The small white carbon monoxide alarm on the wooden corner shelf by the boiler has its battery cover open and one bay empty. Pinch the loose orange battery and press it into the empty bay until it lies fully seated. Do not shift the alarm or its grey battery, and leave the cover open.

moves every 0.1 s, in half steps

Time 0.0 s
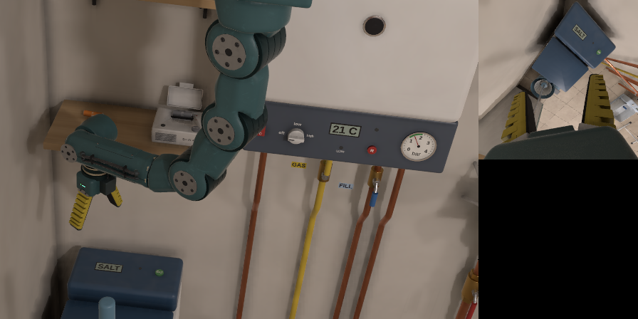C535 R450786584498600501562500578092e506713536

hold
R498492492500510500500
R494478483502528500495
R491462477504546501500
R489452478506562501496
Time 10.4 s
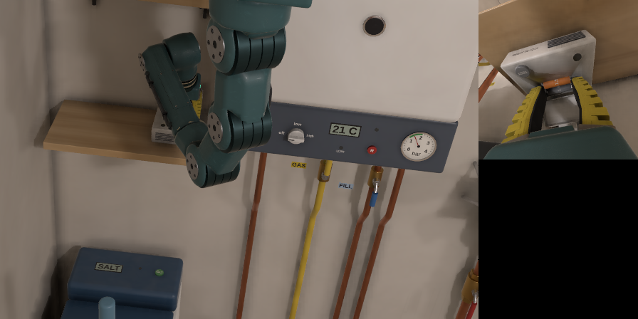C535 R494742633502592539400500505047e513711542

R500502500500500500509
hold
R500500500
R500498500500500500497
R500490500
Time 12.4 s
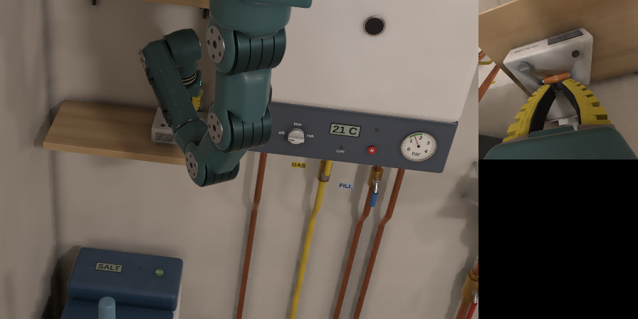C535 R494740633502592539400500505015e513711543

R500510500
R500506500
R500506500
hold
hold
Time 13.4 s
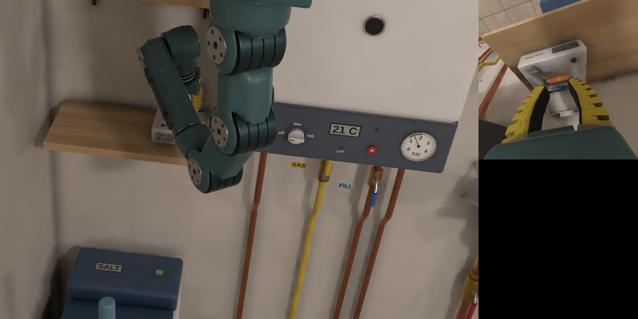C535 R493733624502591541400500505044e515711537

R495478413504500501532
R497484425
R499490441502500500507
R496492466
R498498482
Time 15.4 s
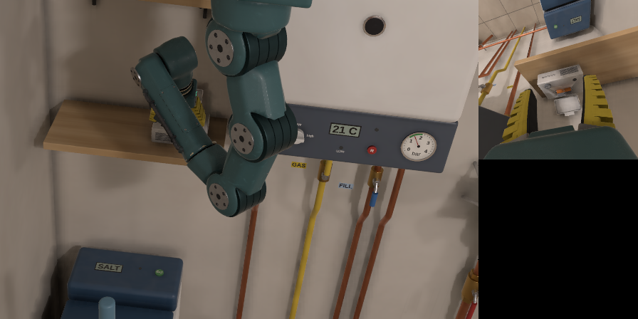C535 R492729605502590544400500505080e525712524

hold
hold
hold
hold
hold
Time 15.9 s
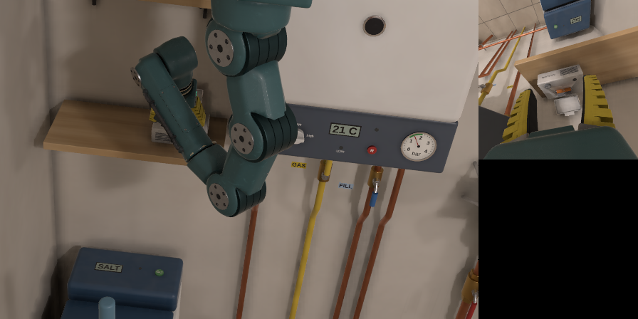C535 R492729605502590544400500505080e525712524

done
